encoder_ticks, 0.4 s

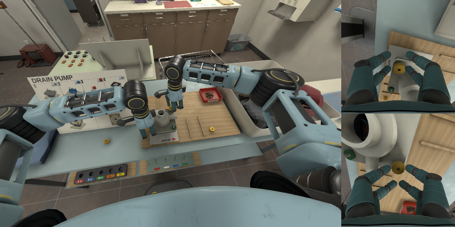R joints 85 28 -90 91 85 -87 49, 490 -84 120, -1 1 -100, 97 23 0, 29, tips 18 -23 130, 19 23 131, -19 9 126, -19 -10 126. L joints 79 31 -86 116 80 -93 -82, 376 56 120, 0 0 -100, 97 23 0, 30, tips 19 24 131, 19 -22 131, -19 -24 131, -19 25 131. Torso joints 712. Base. Head -9 54. Camera 126 -11 582, 57 -9 -82, -15 -99 0
3010,2371,1027,3082,3021,1053,2606,29,18,-23,130,19,23,131,-19,9,126,-19,-10,126,2943,2405,1068,3370,2961,994,1110,30,19,24,131,19,-22,131,-19,-24,131,-19,25,131,712,0,0,2048,1949,2668

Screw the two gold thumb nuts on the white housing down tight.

3024,2326,1009,3022,3030,1066,1880,32,18,-24,131,19,24,131,-19,23,131,-19,-24,131,2899,2375,1104,3378,2935,958,1854,33,19,25,132,19,-25,131,-19,-26,131,-19,26,131,713,0,0,2048,1949,2668
